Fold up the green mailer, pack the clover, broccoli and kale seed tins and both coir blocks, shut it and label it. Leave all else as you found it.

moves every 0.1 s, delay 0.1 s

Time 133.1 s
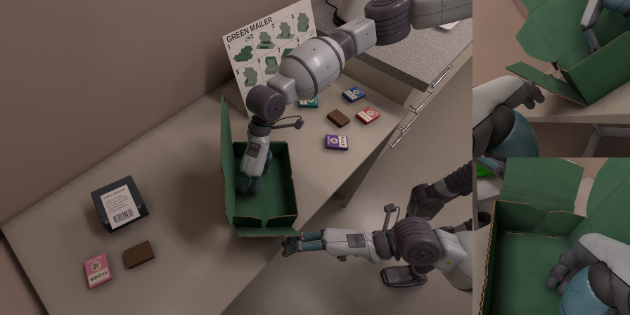C553 R522700378516598508449515415047t521524653i530591655m506592655e613617460 L556704319459591501591541498119t521533640i529352642m506351642e710676282

L495482500500504495500t500494504i501511508m500511508
L495482500500505495500t500496502i500511507m500512507
L494481499499505494500t500497501i500511506m500512506
Rm499506502 L494482499499505494500t500497502i500511504m500511503
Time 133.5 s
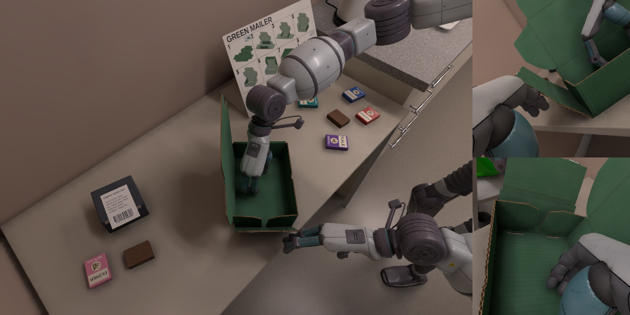C553 R522700378516598508449515415047t521524653i530591655m506592655e613617460 L555696319466594503594534491119t521524646i530366652m506365652e703672273

L493482500500505494500t500494503i500510502m500511501
L493483500500505494500t500492504i500509500m500511500
L492484501499505494500t500490505i500509500m500511500
Rm500505503 L492485502499505494500t500490504i501509500m500511500
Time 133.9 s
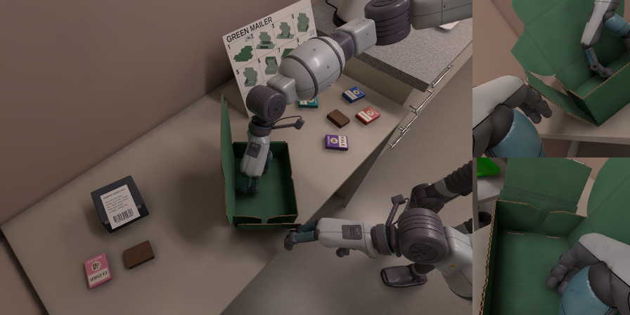C553 R522700378516598508449515415047t521524653i530591655m505592654e613617460 L553688319474596504595526484116t521517650i529381655m506380654e694666266

L492485502499505494500t500490503i501510500m500511500
L492485502500506495500t500491501i500510500m500511500
L491486503500507495500t500491500i500510499m500511500
Rm500505503 L491487503499508496500t500491500i500510500m500511500
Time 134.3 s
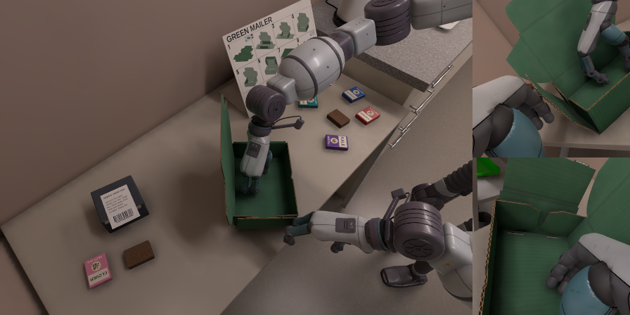C553 R522700378516598508449515415047t521524653i530591655m505592654e613617460 L550682321481598505595519476091t521505653i530394655m506394654e684661261

L491487504499508496500t500490500i500510500m500511500
L491489505499508495500t500489500i500510500m500506500
Rm501505503 L490489505499508496500t500489500i500505500m500505500
L490491505499508496500t500489500i500503500m500504500
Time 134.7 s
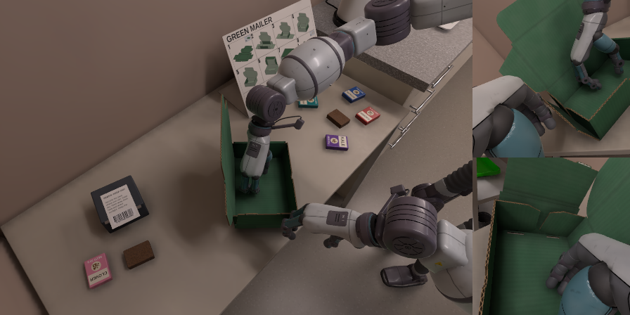C553 R522700378516598508449515415047t521524653i530591655m506592655e613617460 L547677322488599505593513465066t521492653i530407655m506405654e675655259

L491493506499508497500t500489500i500501500
L491494506499508498500t500488500
L492495506499508498500t500499500i500502500m500501500
L492495506499509498500t500496500i500504500m500502500
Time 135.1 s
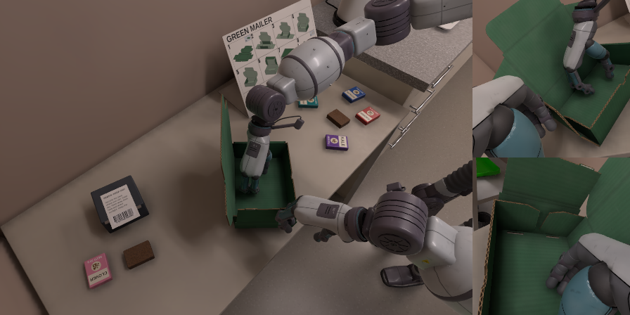C553 R521700378516598508449515415047t521524653i530591655m506591655e613617460 L544673325492600504588509454050t521479653i529409655m506409654e668651258

Rm500505502 L493495507499509498500t501492499i500507499m500504499
L494495507499508498500t501488498i500507498
Rm499505502 L496497506499506498500t500498500i500496500m500498500
L497499502500503499500i501492501
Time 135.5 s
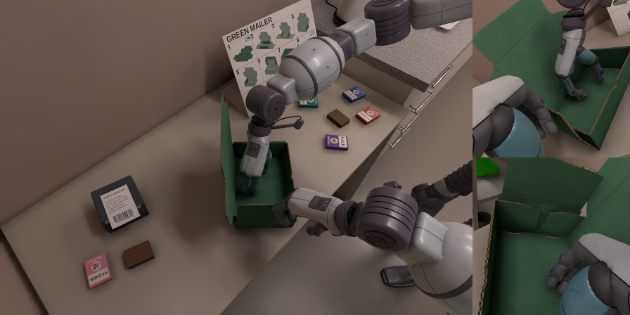C553 R521700378516598508449515415047t521524653i530591655m506591654e613617460 L542671328495600503582506443036t522471652i529417653m506412653e661647259

L498500500i501490502m500497501
Li501493501
Rm500505503 Lt500501500
Li500498500
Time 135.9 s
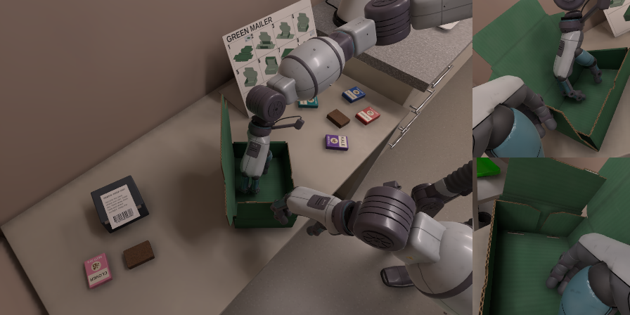C553 R522700378516598508449515415047t521524653i530591655m505592654e613617460 L542671328495600503581506442047t521475653i530406655m506409654e660647259

L499501505496502501500
L501501512490505505500i500501500
L502502517486507507500
L502503518485509508500i500502500
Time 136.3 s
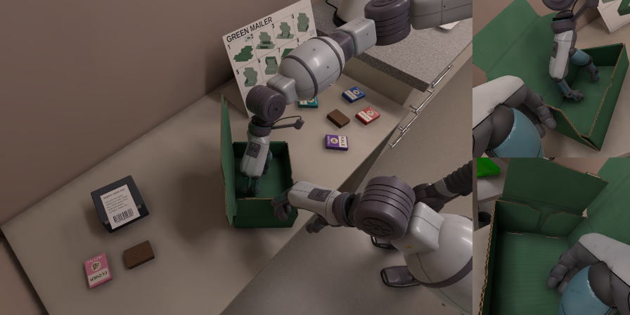C553 R522700378516598508449515415046t521524653i530591655m506591654e613617460 L542671330491599495578504438047t521475653i530406655m506409654e659646260

L499503517487512507500i500502500
L496504516491515506500
L494507514494517506500i500501500
L493509512495518505500
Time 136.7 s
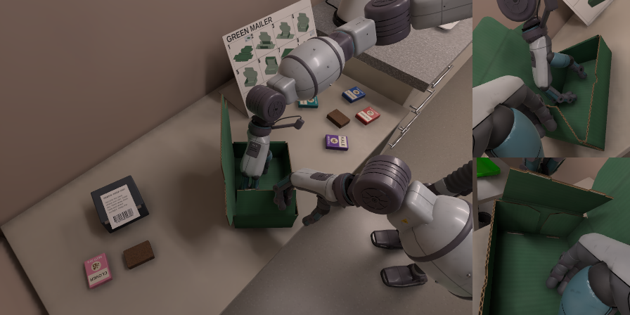C553 R522700378516598508449515415047t521524653i530591655m506591655e613617460 L541672336478596481566500425046t521475653i530409655m506409654e656645261

L492511509496519505500
L491513507497519505500
L491515505497519505500
Rm501505502 L491517502498519505500i500496500
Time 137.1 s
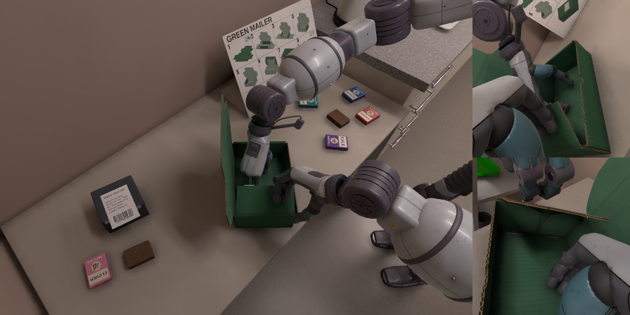C553 R522700378516598508449515415047t521524653i530591655m506592655e613617460 L538675340465592483543500410044t521475653i530412654m506409654e654643260

L491520499499519504500
L492524496499518502500i500495500
L491523498502515500500
L488520504508511498500
